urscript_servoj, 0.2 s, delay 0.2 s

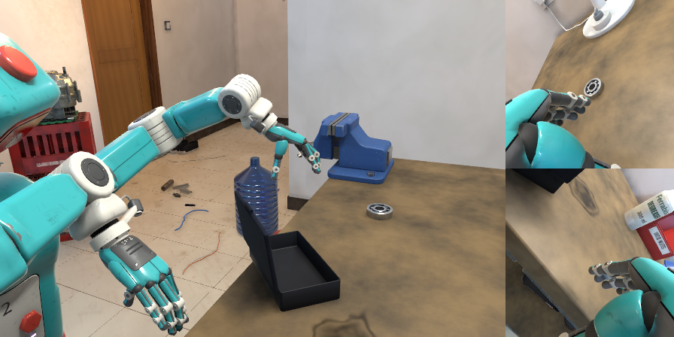R joints 118 9 -82 117 -103 102 -74, 296 51 44, 0 0 -100, 100 0 0, 63, tips 10 -8 81, 14 69 82, 3 70 83, -8 70 80, -19 69 68. L joints 41 104 -9 98 87 -73 46, 335 392 100, 17 -14 -98, -80 -60 -6, 63, tips 10 8 81, 14 -69 82, 3 -70 83, -8 -70 80, -19 -69 68. Torso joints 227. Camera 585 -243 347, -44 84 -33, 89 45 -4
servoj([2.0656, 0.1492, -1.4353, 2.0482, -1.8036, 1.7841, -1.2878]) # right
rq_move(0) # right
set_thumb([0.010, -0.008, 0.081]) # right
set_index([0.014, 0.069, 0.082]) # right
set_middle([0.003, 0.070, 0.083]) # right
set_ring([-0.008, 0.070, 0.080]) # right
set_little([-0.019, 0.069, 0.068]) # right
servoj([0.7129, 1.8172, -0.1630, 1.7078, 1.5159, -1.2769, 0.7968]) # left
rq_move(0) # left
set_thumb([0.010, 0.008, 0.081]) # left
set_index([0.014, -0.069, 0.082]) # left
set_middle([0.003, -0.070, 0.083]) # left
set_ring([-0.008, -0.070, 0.080]) # left
set_little([-0.019, -0.069, 0.068]) # left
set_torso([0.227])

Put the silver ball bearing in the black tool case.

servoj([2.0688, 0.1498, -1.4315, 2.0483, -1.7996, 1.7865, -1.2884]) # right
servoj([0.0511, 1.9397, 0.2109, 1.4405, 1.5059, -1.0393, 1.0402]) # left
set_torso([0.225])
